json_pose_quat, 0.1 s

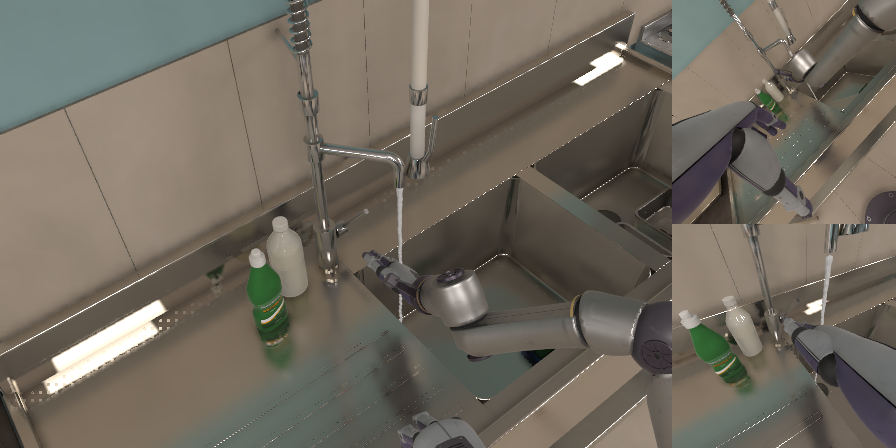R 676 -268 417, 48 45 -76, 58 -81 -11, 34, tips 61 114 82, 33 159 105, 6 170 111, -22 161 105. L 321 -17 623, 0 0 -100, -89 47 0, 106, tips 17 12 136, 28 -115 137, 5 -116 138, -18 -116 134. Camera 166 285 1418, 50 -48 -72, -75 -66 -7
{"right": {"position": [0.676, -0.268, 0.417], "rotation": [0.155, -0.898, -0.268, -0.313], "gripper": 0.034, "thumb": [0.061, 0.114, 0.082], "index": [0.033, 0.159, 0.105], "middle": [0.006, 0.170, 0.111], "ring": [-0.022, 0.161, 0.105]}, "left": {"position": [0.321, -0.017, 0.623], "rotation": [0.001, 0.517, -0.856, 0.000], "gripper": 0.106, "thumb": [0.017, 0.012, 0.136], "index": [0.028, -0.115, 0.137], "middle": [0.005, -0.116, 0.138], "ring": [-0.018, -0.116, 0.134]}}

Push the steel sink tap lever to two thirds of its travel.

{"right": {"position": [0.644, -0.262, 0.419], "rotation": [0.152, -0.897, -0.307, -0.280], "index": [0.034, 0.158, 0.105], "middle": [0.005, 0.170, 0.111]}, "left": {"rotation": [0.000, 0.517, -0.856, 0.000]}}
